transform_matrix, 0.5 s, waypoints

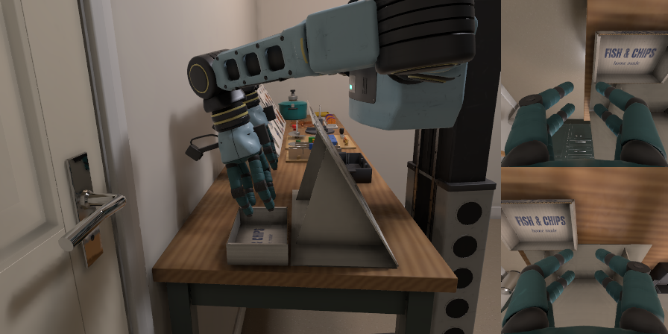R 345 53 143, -27 4 -96, -12 -99 0, 30, tips 19 -23 131, 19 23 131, -19 23 131, -19 -23 131. L 371 280 139, -28 4 -96, -13 -99 0, 29, tips 19 23 131, 19 -23 131, -19 -23 131, -19 22 131. Base. Camera 390 858 359, -1 -96 -27, -100 2 -4
right matrix: 0.954 -0.122 -0.273 0.345 -0.116 -0.993 0.035 0.053 -0.275 -0.002 -0.961 0.143; gripper: 0.030; thumb: 0.019 -0.023 0.131; index: 0.019 0.023 0.131; middle: -0.019 0.023 0.131; ring: -0.019 -0.023 0.131
left matrix: 0.951 -0.133 -0.278 0.371 -0.127 -0.991 0.039 0.280 -0.280 -0.001 -0.960 0.139; gripper: 0.029; thumb: 0.019 0.023 0.131; index: 0.019 -0.023 0.131; middle: -0.019 -0.023 0.131; ring: -0.019 0.022 0.131
base: 0.000 0.000 0.000

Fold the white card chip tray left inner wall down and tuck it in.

right matrix: 0.957 -0.125 -0.261 0.347 -0.121 -0.992 0.030 0.052 -0.263 0.003 -0.965 0.143; thumb: 0.019 -0.022 0.131; index: 0.019 0.024 0.131; middle: -0.019 0.024 0.131
left matrix: 0.957 -0.133 -0.259 0.374 -0.128 -0.991 0.035 0.281 -0.261 0.000 -0.965 0.139; thumb: 0.019 0.022 0.131; middle: -0.019 -0.022 0.131; ring: -0.019 0.023 0.130
